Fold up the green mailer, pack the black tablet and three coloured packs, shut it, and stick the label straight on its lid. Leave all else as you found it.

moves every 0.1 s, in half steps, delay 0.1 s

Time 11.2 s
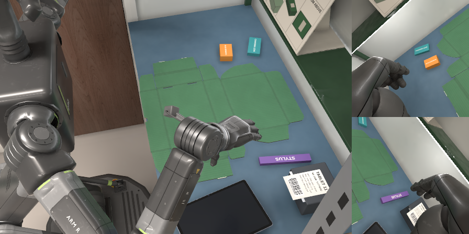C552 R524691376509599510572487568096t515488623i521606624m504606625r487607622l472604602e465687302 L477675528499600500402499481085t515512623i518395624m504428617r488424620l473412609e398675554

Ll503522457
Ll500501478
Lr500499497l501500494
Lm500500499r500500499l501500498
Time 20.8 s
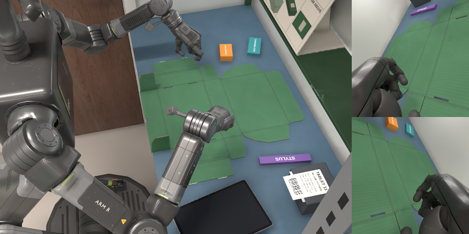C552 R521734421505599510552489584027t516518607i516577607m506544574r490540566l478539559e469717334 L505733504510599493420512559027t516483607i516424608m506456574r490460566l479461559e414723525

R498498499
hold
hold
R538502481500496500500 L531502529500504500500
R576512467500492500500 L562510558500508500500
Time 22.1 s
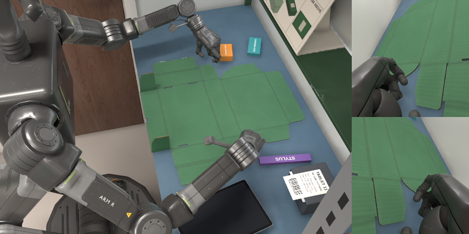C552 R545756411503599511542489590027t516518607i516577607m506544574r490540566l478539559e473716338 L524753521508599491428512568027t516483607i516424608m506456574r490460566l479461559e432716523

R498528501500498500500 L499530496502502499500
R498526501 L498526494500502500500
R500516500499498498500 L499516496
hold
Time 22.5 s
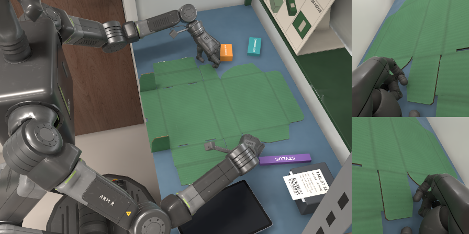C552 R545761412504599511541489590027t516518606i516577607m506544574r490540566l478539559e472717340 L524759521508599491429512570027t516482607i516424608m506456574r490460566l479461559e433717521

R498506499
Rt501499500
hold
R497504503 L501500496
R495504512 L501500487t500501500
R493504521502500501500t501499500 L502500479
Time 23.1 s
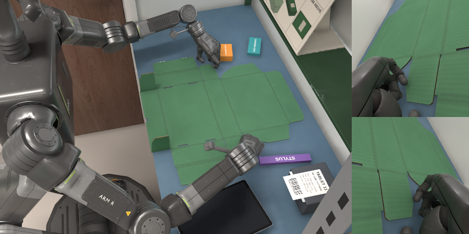C552 R545761412504599510541489591027t516518606i516577607m506544574r490540566l478539559e472717340 L524759521508599492429512569027t516482607i516424608m506456574r490460566l479461559e433717521

R494504522 L503500474
R493498519t501499500 L502494477t501500500
R495486512 L500482485
R495474512t502500500 L499470488
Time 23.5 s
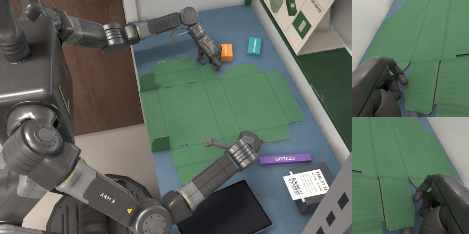C552 R545761415504599510541489591028t515517607i516577607m506544574r490540566l478539559e473717342 L525759518508599492429511569029t514484607i516424608m506456574r490460566l479461559e433718520

R495464512 L501462487t503498499
R491450521t503502499 L502454477t504497498
R489436536 L504440464
R488428555502506499500t505503498 L510434445498494501500t505497498
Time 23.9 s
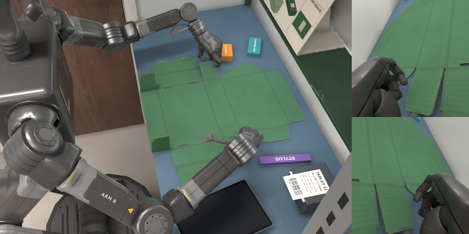C552 R544755417504599510541489591030t513515608i516577607m506544574r490540566l478539559e474716342 L525752517508599492429511570029t514485607i516424608m506456574r490460566l479461559e433717521

R487436572502516499500t506504498 L516442429498484501500t505497498
R486456585501522502500t506505498 L519460418498478501500t505497498
R484476592501524502500 L522480413498476501500e506528461
R485502589501526502500 L522500415498474501500
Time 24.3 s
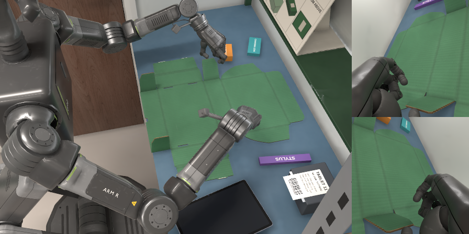C552 R542741428505599510548488587026t516519606i516577607m506544574r490540566l478539559e478713348 L528739505509599493423512563025t517480605i516424608m506456574r490460566l479461559e434718519

R487524582500530500500t502498500 L520518416499472498500t500502501
R489544572499528498500t501497501 L518538420499472498500t498503501
R490554563501526498500t500497501 L514550430499476498500t498503501
R492562552501518498500t499497501 L509562443500482500500t498502500
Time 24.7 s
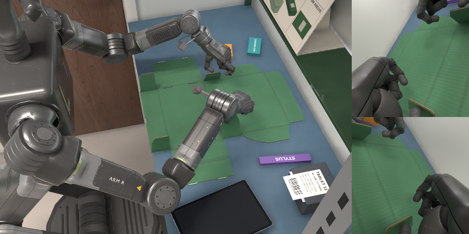C552 R540745445506599509563490577026t519519606i516577607m506544574r490540566l478539559e478716361 L532742489510599494413512548026t519481606i516424608m506456574r490460566l479461559e435724510

R492572539t498498500 L505572457t498502500
R495562526t498499500 L501562473
R497534511t498499500 L500532485
R497488497500498500500 L496484499499504498500
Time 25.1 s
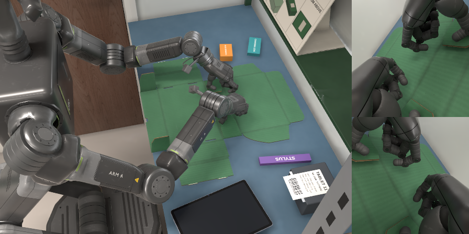C552 R539758454507599509569489572028t517517606i516577607m506544574r490540566l478539559e474720370 L534756480510599495410511541028t516483606i516424608m506456574r490460566l479461559e433729503

R496446487500494500500 L492442508500508500500t500501500
R496406478502488499500t500499500 L489402520499512498500
R494390471502486499500 L482386524499514498500
R485406452500486500500t500501500 L468402536500514500500t500499500
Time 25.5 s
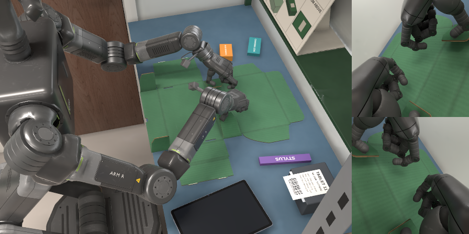C552 R539749452507599509566489574028t516517607i516577607m506544574r490540566l478539559e476718367 L533747482511599495412512545028t516483607i516424608m506456574r490460566l479461559e435727506

R478430427500486500500 L456432558501514502500
R472458404500486500500 L443462580501514502500
R467482395500486500500 L433482589500514500500e450492553
R464496392499486502500 L427494589500514500500e440496548
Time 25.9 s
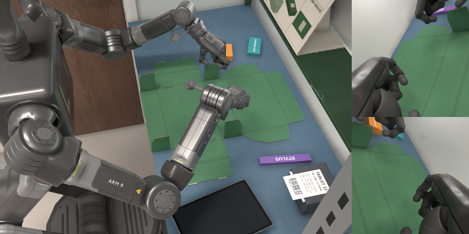C552 R535734439507599510558488580027t516518607i516577607m506544574r490540566l478539559e478715354 L525732493510599494417512554027t516482607i516424608m506456574r490460566l479461559e432722516

R463500390499484502500 L426500587500514500500
R465502389501484502500 L428504586501514502500
R467506389501486502500 L433506587501514502500
R466522391500486500500 L434520583501514502500
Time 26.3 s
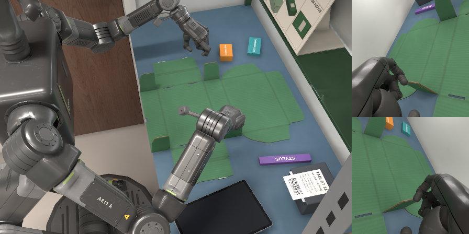C552 R528734418505599510550488586027t516518607i516577607m506544574r490540566l478539559e471716334 L510732511510599493422512562027t516482607i516424608m506456574r490460566l479461559e420720526

R463542404500486500500 L434542570500514500500
R464562421501486502500 L438562554498514501500
R468574438501486502500 L448576543500514500500
R476574457500488500500 L465576530501512502500
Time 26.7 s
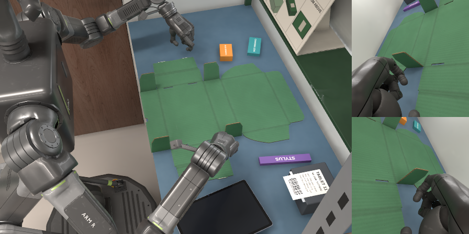C552 R521742399504599511541488590027t516518607i516577607m506544574r490540566l478539559e459715317 L497739525509599492429513569027t516482607i516424608m506456574r490460566l479461559e408719531

R485564475498492501500 L480564518501508502500
R490552488498494501500 L491548507501506502500
R495540495 L496538499500506500500
R498532499500496500500 L499532496
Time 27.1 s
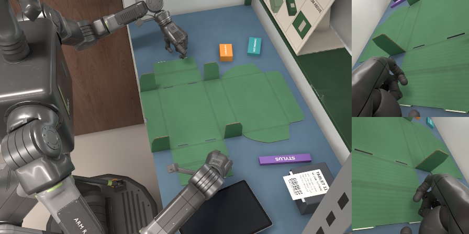C552 R518755392503599511535489593027t516518607i516577607m506544574r490540566l478539559e453716313 L492753530508599491433512574027t516482607i516424608m506456574r490460566l479461559e404721530

R499528502500496500500 L499528496502504499500
R499522502 L499522498
R500512500500498500500
R499506498
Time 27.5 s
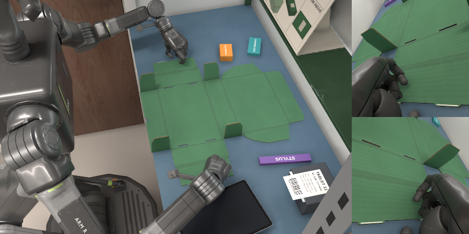C552 R517761393503599511533489594027t516518606i516577607m506544574r490540566l478539559e452718314 L491759530508599491436512576027t516482606i516424608m506456574r490460566l479461559e404722528

Rt500499500 Lt501501500
hold
R500506500 L501502498
R498504507 L501502489
R496504516 L503502481t501501500
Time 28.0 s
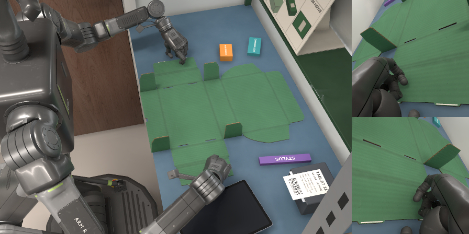C552 R517761393503599511532489594027t516518606i516577607m506544574r490540566l478539559e452718314 L491759530508599492436512576027t516482606i516424608m506456574r490460566l479461559e404722528

R494504522 L504502476
R494502524t501499500 L504500478t501501500
R497496518 L504492484498500501500
R497486511 L503484489
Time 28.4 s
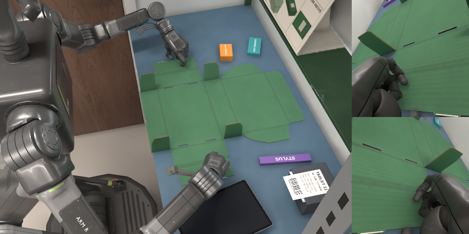C552 R517761396503599510532489594028t515517607i516577607m506544574r490540566l478539559e453719316 L492759526508599492436511576028t516483607i516424608m506456574r490460566l479461559e404723528

R496478509 L501478489
R497470511t503502499 L501472487t502498499e501502498
R495456526502502501500t503503498 L505456472t502497499
R494442545502504501500t504504498 L511442456498498501500t503496498
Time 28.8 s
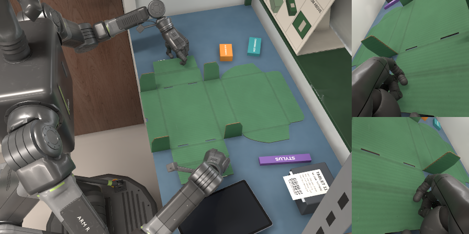C552 R517758397503599510532489594031t514514608i516577607m506544574r490540566l478539559e454718316 L492756526508599492436511576030t514485608i516424608m506456574r490460566l479461559e404723528

R491442567502506499500 L514442436498494501500
R493458566499508498500t499500500 L513456434500492500500t500499500
R488480570500508500500 L513480426500490500500t499501500
R487502572500510500500 L513502426500490500500
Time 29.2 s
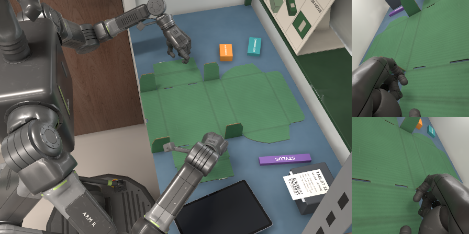C552 R515748408503599511535489593027t518518606i516577607m506544574r490540566l478539559e459719322 L495746515508599491434512574026t517481606i516424608m506456574r490460566l479461559e406724527

R488530563500510500500 L511528433500490500500
R491540550500508500500 L510536445499492498500
R495504518500502500500 L504500476500498500500
R499452490500496500500 L497452505502506501500
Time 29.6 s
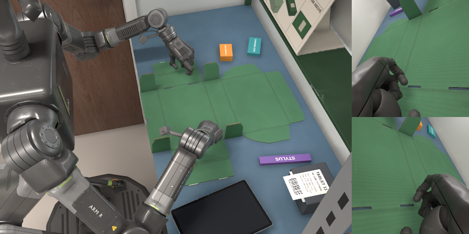C552 R513752421503599510541489591028t516517606i516577607m506544574r490540566l478539559e460724332 L497749502508599492429512569027t516482606i516424608m506456574r490460566l479461559e406728521

R500430477496484499500 L495430520505516503500
R499440480492474502500 L494440516507526504500e538470527
R500446485490468503500 L495448512508532506500
R500448485489468505500 L495448512508532506500
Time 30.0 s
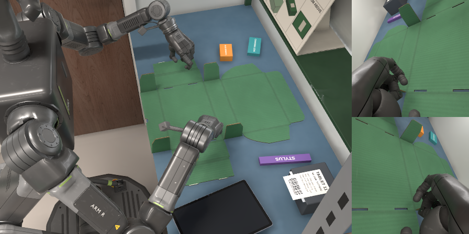C552 R513742418503600508532492594028t516517606i516577607m506544574r490540566l478539559e465719330 L496739504506600494436508576027t516482606i516424608m506456574r490460566l479461559e410724526

R498446486488468503500 L493448512508532506500
R496450487490470503500 L491452511508530506500
R495466491494480502500 L491468507505520505500
hold
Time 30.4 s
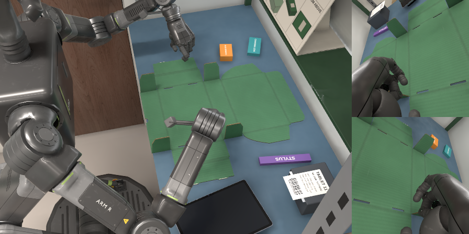C552 R513732415500600500511500599028t516517606i516577607m506544574r490540566l478539559e473711332 L495730507501600499454501589027t516482606i516424608m506456574r490460566l479461559e419717530

L498496499
hold
hold
hold
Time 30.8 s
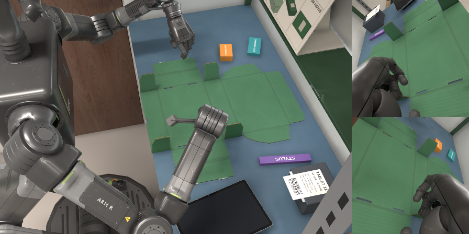C552 R513730415499600499507501600028t516517606i516577607m506544574r490540566l478539559e475710332 L495728507500600500457500590027t516482606i516424608m506456574r490460566l479461559e420715531

R510512460504506499500 L498514538498492499500
R519528420506514498500 L497534573495484497500
R525548402508518498500 L491554589493480496500
R520562414510518497500 L488566578494480493500
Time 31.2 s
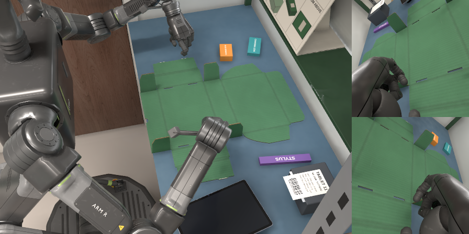C552 R515734405500600502514498599028t516517606i516577607m506544574r490540566l478539559e470711326 L495733516501600497451503587027t516482606i516424608m506456574r490460566l479461559e417715532

R516576431510518499500 L489576565495482495500
R511582449508518498500 L490578548495484495500
R506572467506514498500 L493566529495486497500
R503556481504510499500 L495554514497488497500
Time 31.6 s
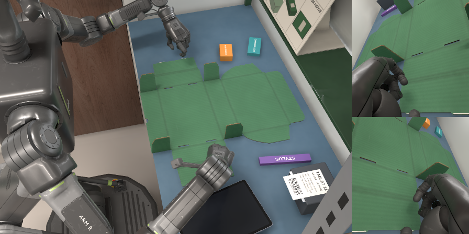C552 R518750393501600508525492596028t516517606i516577607m506544574r490540566l478539559e458714315 L493748529505600493441509580027t516482606i516424608m506456574r490460566l479461559e409718532

R502540491504508499500 L497540505499492496500
R498534499 L498534499499494498500
R496530501502504499500 L499528496499494498500
R497528503502504499500 L500526494
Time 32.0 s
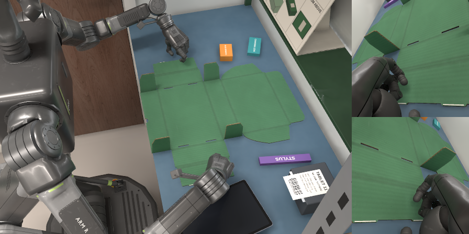C552 R519758392502599511530489595028t516517606i516577607m506544574r490540566l478539559e454717315 L492757530507599492436511576027t516482606i516424608m506456574r490460566l479461559e406721530

R496516509 L501516489499498498500
R497506518 L501506481
R496504522 L501504475
R496502522 L503504474
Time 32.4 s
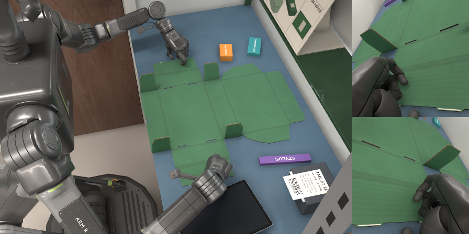C552 R518761394503599511531489594027t515518606i516577607m506544574r490540566l478539559e453719316 L492759527508599492435512575027t516482606i516424608m506456574r490460566l479461559e405723528

R495502514500502500500t501500500 L503504482
Lt501501500
R498504507 L502504491498500501500t502500500
Rt503501500
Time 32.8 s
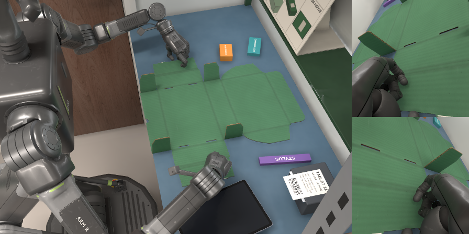C552 R518761395503599511532489594029t514516607i516577607m506544574r490540566l478539559e453720317 L493759525508599492435511575029t514484607i516424608m506456574r490460566l479461559e404724527

Lt503499500
R498500507t504501499 L502500493
R498492507t504502499 L502492493
R498486509 L502484491t504498499
R496478509 L502478491
R494476510 L501476489t504497498
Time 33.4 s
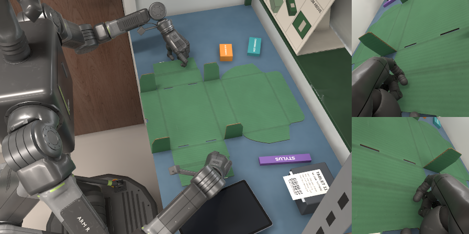C552 R518760396503599510532489594029t516516607i516577607m506544574r490540566l478539559e453719317 L493758525508599492435511575029t515485608i516424608m506456574r490460566l479461559e404724528

R495474512 L502476485t504496498
R495480514t504503498 L502480485
R497488511 Lt504495497
Rt504504497
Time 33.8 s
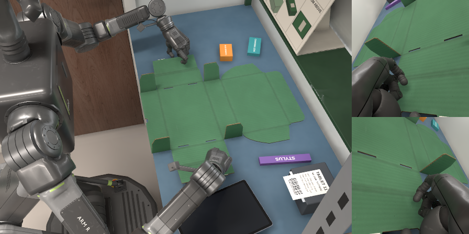C552 R518756396503599510532489594029t515516607i516577607m506544574r490540566l478539559e454718316 L493754525508599492436511576029t515484608i516424608m506456574r490460566l479461559e405723529

hold
hold
Rt504504498
R495490518 L503490481
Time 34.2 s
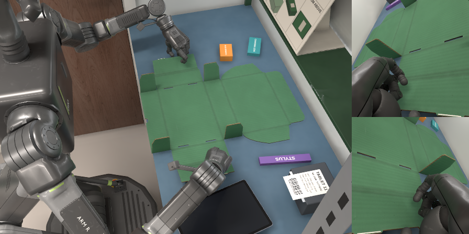C552 R518755396503599510532489594028t516517607i516577607m506544574r490540566l478539559e455718316 L493753525508599492436511576028t516483607i516424608m506456574r490460566l479461559e405722529

R494472531 L505472465498498501500e504506491
R490460548502502501500 L509462450498496501500t504496498
R488460563502506501500 L514464438496494501500
R487476572502508501500 L516480431496494501500
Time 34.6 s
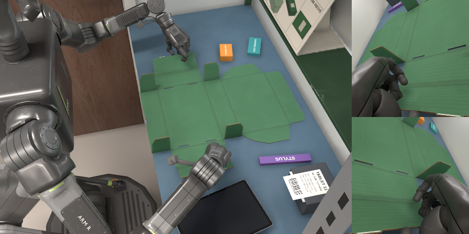C552 R517750399503599510532489594028t516517606i516577607m506544574r490540566l478539559e457717318 L494747522508599493435511575027t515483606i516424608m506456574r490460566l479461559e406722528

R487492574502508501500 L516494431498494501500
R489510567500508500500 L515510436498492501500t502501500
R492526560500508500500t501497501 L515524440498492501500t501503501
R491538550500508500500t500496501 L512538445498492501500t499504501
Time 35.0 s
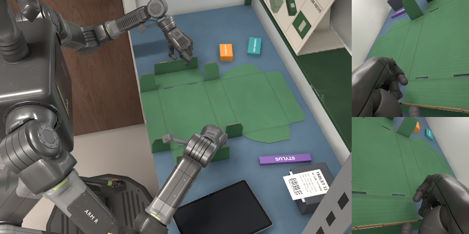C552 R515745412503599511537488592022t519523604i516577607m506544574r490540566l478539559e461720326 L496744509508599492431511572022t520478604i516424608m506456574r490460566l479461559e407725525

R491546544500508500500t499495501 L510546452500492500500t499504501
R492514525t499496501 L504518470t498503501
R496468499500498500500t498496501 L498472494500502500500t498503501
R500434484498488501500t498497500 L495438512502512501500
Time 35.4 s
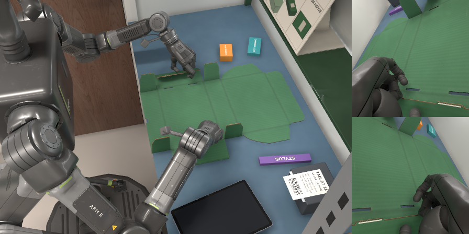C552 R513752421504599510541489591026t518518606i516577607m506544574r490540566l478539559e460725332 L498751500508599492428511568026t518482606i516424608m506456574r490460566l479461559e406729520

R502432483494478502500 L494432516507522502500
R498444486490470503500 L494442514508528506500t499501500
R498448486490468503500t499500500 L494448514508532506500t499500500
R498448484490468503500t500501500 L494448514508532506500
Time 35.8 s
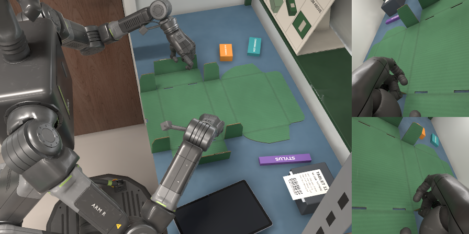C552 R513740418502600507529493595029t516516607i516577607m506544574r490540566l478539559e467718331 L497739503505600495437507578028t517484607i516424608m506456574r490460566l479461559e412723526

R498446484488468503500 L491448513508532506500t500499500
R497456488490474503500 L492456510508526506500
R496476495
hold
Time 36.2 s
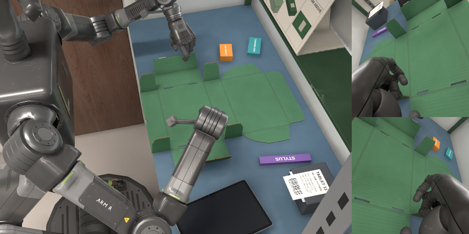C552 R513730415499600500508500600028t516517607i516577607m506544574r490540566l478539559e474711332 L496729506500600500455500589028t516483607i516424608m506456574r490460566l479461559e420715530

hold
hold
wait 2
Lt501502503i500497505m500500504r500500501
Lt502509512i500488514m499497520r500502512l501502505
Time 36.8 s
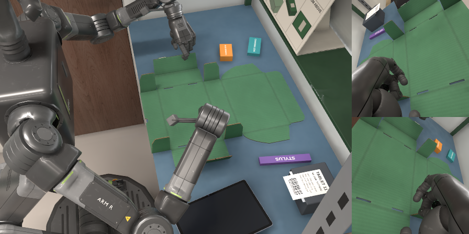C552 R513729415499600499507501600028t516517607i516577607m506544574r490540566l478539559e475710333 L496729506500600501456499590028t516483607i516423608m506456574r490460566l479461559e420715531

Lt501519516i502478516m498475542r499492537l501500525
Lt497525512i504476509m498452543r496456553l497477545
Lt499518505i505486502m499444527r498433539l490444539
Lt499510499i503495499m500467509r499445515l492442517
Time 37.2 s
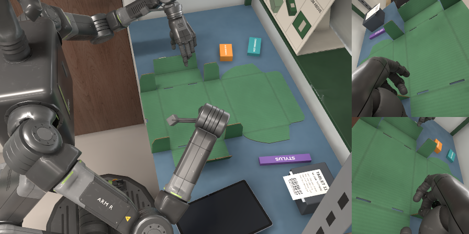C552 R513729415499600499507501600028t516517607i516577607m506544574r490540566l478539559e475710333 L496729506500600501456499590082t516506624i519396625m504422622r488436618l477451599e420715531

Lt500503499m500482500r501478500l496460497
Lr500492498l501483493
Ll501493496
Ri500500502
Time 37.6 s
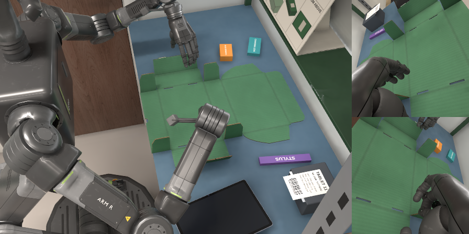C552 R513729415499600499507501600028t516517607i516577607m506544574r490540566l478539559e475710333 L496729506500600501456499590096t516511623i521394624m504395625r487395622l472399604e420715531

Rt501496507i500506509m500500509r500499504l501500501
Rt502487515i501516516m499511531r499500521l502497511
Rt499478515i502521514m498540546r497523548l499507536
Rt497477508i505520506m498553538r496553550l494538547
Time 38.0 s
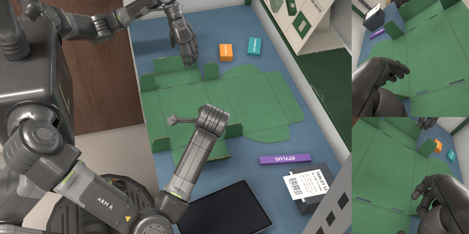C552 R513730415499600499507501600045t518508619i516590622m505548598r490539581l480536567e475710333 L496729506500600501456499590096t515512623i521394624m504394625r487393621l473399604e420715531

Rt498484502i503511501m499547518r498564529l491565529
Ri503505500m500527503r500539507l493553506
Rt500497500i501501500m500512499r501517498l500523495
Rr500507499l501508496
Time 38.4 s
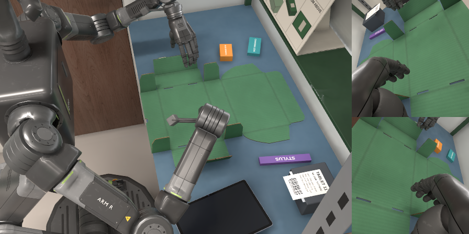C552 R513730415499600499507501600096t516488623i521605624m504603626r487601623l471598606e475710333 L496729506500600501456499590096t515512623i521394624m504394625r487393621l473398604e420715531

R499498498t500501500i500497501m500500499r500502499l501495502 L497496497t500496501i500503501m500502500r500502500l500502501
R522494513501496502500t500507501i500489501m500493500r500494499l500481505 L472496483502504491500t500488501i500512501m500507500r500507500l500507503e474516497
R553486533501490502500t500512501i500489501m500488500r500489500l500476505 L438494463507510479500t500484501i500516501m500513500r500512500l500510505
R573480548501486504500t499515501i500488500m500487500r500488500l500483502 L412496452509514471500t499486500i501514500m500513500r500512500l500512503
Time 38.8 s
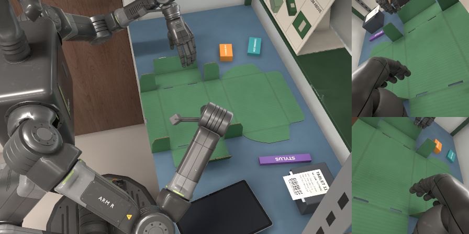C552 R516729416498600499505501600092t516492624i521597626m504601625r487600622l472586609e476710334 L492729504504600501458500591087t516503624i520403625m504399625r487398621l473405607e419716530

R578476549499484504500t499513500i500489500m500488500r500488500l500495500 L405496447510514468500t499487500i501512500m500512500r500512500l500512501
R572492544499484504500t500513500i500489500m500488500r500489500l500496500 L407500449509514471500t500486500i500513500m500512500r500512500l500512500e392526490
R563514539501486502500t500513500i500489500m500488500r500488500 L412502452509516471500t500486500i500513500m500512500r500512500l499511500e395524481
R542540524501488502500t500512500i500488500m500488500r500488500 L429514459507514473500t500489500i500511500m500512500r500512500l499505500
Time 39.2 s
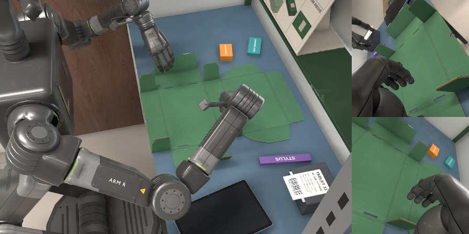C552 R531727426494600499494501600059t515510624i521583626m504585625r487585622l472574609e486702350 L475728494525596507467502594052t515486624i521421625m504416625r487415621l473421609e398721530

R519550507501490502500t500510500i500489500m500488500r500488500 L448530471506512478500t500498500i500504500m500512500r500512500l500504500
R505548496501492502500t500503500i500497500m500499500r500494500l500502500 L470538483506508484500t500498500i500503500m500505500r500505500
R499540496500494500500t500498500i500499500m500499500r500499500l501500500 L487538491505506488500t500501500i500499500r500505500
R499534498500496500500t500503500i500498500m500497500r500498500 L495534497503506489500t501490498i500506499m500501499
